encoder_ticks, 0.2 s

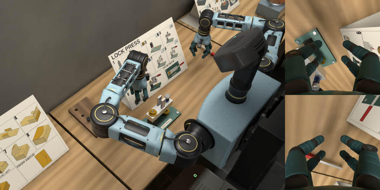R joints 87 81 -91 105 89 -86 0, 431 -408 95, -1 0 -100, 92 39 0, 32, tips 19 -24 131, 19 24 131, -19 24 131, -19 -24 131. L joints 95 28 -92 101 95 -90 -134, 442 59 144, 0 0 -100, 89 -45 0, 40, tips 19 28 131, 19 -28 131, -19 -28 131, -19 28 131. Torso joints 654. Base. Camera -129 648 1156, 43 -46 -78, -73 -68 0
3038,2971,1010,3239,3056,1066,2054,32,19,-24,131,19,24,131,-19,24,131,-19,-24,131,3133,2372,1001,3202,3124,1027,522,40,19,28,131,19,-28,131,-19,-28,131,-19,28,131,654,0,0,2048

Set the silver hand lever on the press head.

3022,2970,1018,3190,3054,1077,2267,32,19,-24,131,19,24,131,-19,24,131,-19,-24,131,3133,2371,1001,3202,3124,1027,522,40,19,28,131,19,-28,131,-19,-27,131,-19,28,131,654,0,0,2048
